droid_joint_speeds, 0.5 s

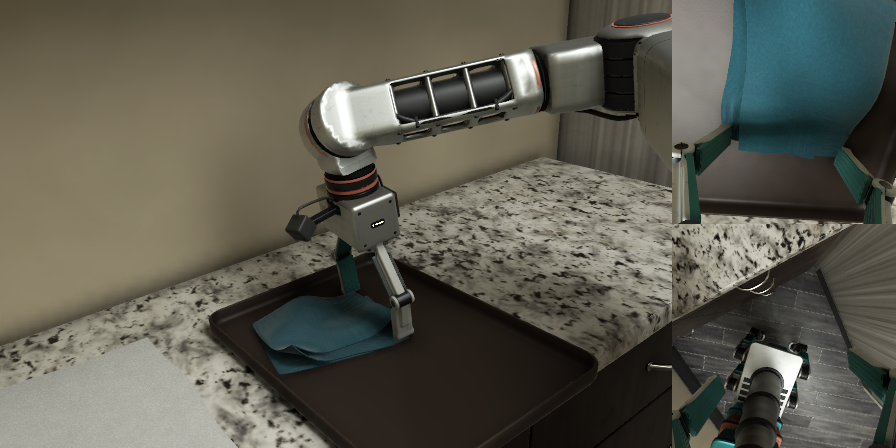R joints 124 7 -98 95 -89 102 -158, 418 29 1159, 0 0 -100, 51 -86 0, 144. L joints 92 -3 99 104 60 108 -10, 406 604 933, 9 -12 -99, 81 58 0, 127. Torso joints 322. Camera -339 528 1376, 91 15 -39, 14 -99 -5

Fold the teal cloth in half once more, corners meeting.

[0.00, 0.00, 0.00, 0.00, 0.00, 0.00, 0.00, 0.00, -0.02, 0.01, -0.02, -0.01, 0.03, 0.01, 0.08, 0.02, 0.000]
